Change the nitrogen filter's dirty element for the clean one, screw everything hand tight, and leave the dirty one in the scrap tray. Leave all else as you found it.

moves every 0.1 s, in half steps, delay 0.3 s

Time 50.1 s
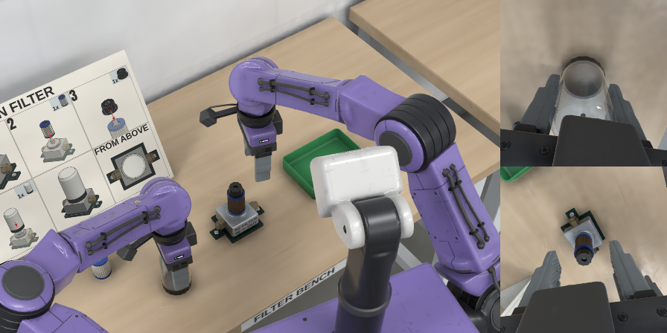C549 R493783497502600501523500403060e551704441 L457818458502600500542499409056e414735394

hold
hold
hold
hold
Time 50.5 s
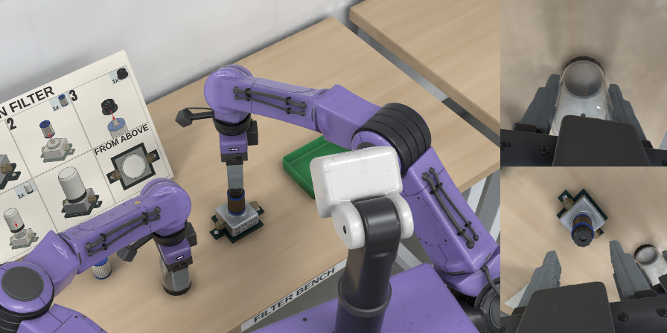C549 R485786496502600500508500400060e547708442 L457818458502600500541499409056e413736393

hold
L500504500500500500518
L500502500
hold
L500494500
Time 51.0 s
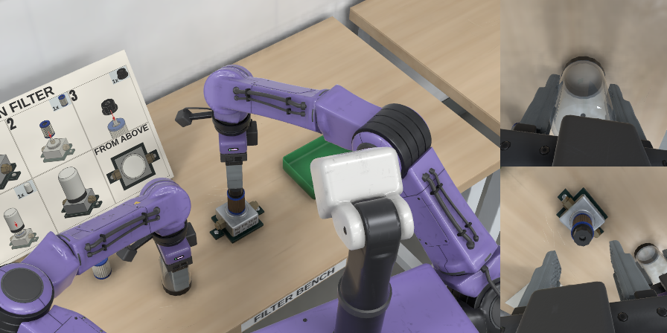C549 R485785496501600501508500400060e547708442 L457818458502600500541499409060e413736393

L500476498
L500452498
R500500500 L500434498
L502428498
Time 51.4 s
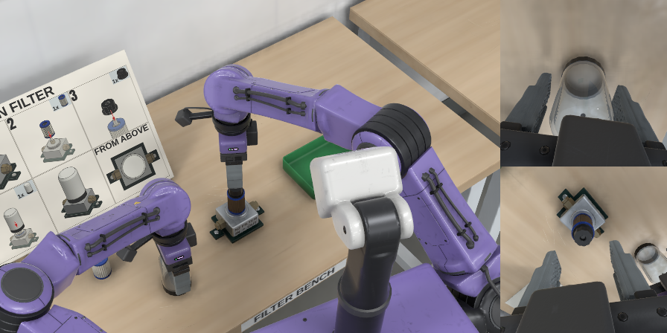C549 R485785496501600501508500400060e547708442 L457817458502600500541499409074e413736393

L502426500
L500430500e503474486
L500450500
L500474500
